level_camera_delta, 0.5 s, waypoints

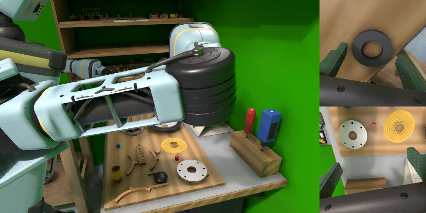R 76 265 578, 1 100 0, -38 0 93, 110. L -274 459 992, 0 100 -1, -79 0 -62, 82. Base. Camera 505, -1 42 91, 100 3 0

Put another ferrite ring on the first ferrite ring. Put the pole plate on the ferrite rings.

R528689429500543500500 L500499500500500500500
